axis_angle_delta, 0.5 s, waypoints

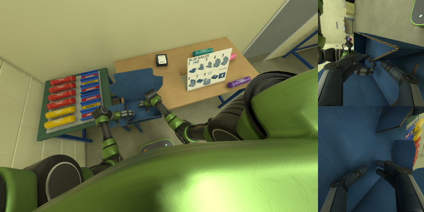R 495 19 26, 23 64 -73, 24 69 68, 17, tips 0 -16 144, 12 18 146, -12 18 146. L 423 108 79, -4 -90 -43, 2 43 -90, 40, tips 0 29 145, 12 -28 146, -12 -28 146. Base. Camera 86 -17 893, 39 -12 -91, -30 -95 0

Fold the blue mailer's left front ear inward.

right position: -0.1 0.0 -0.8; rotation: -0.09 0.98 0.20 0.2; gripper: 4.5; thumb: 0.0 -2.7 0.5; index: 0.0 0.0 0.0; middle: 0.0 0.0 0.0
left position: -3.3 -2.1 0.3; rotation: -0.07 0.03 -1.00 7.0; gripper: 4.0; thumb: 0.0 0.0 0.0; index: 0.0 0.0 0.0; middle: 0.0 0.0 0.0
base: 0.0 0.0 0.0
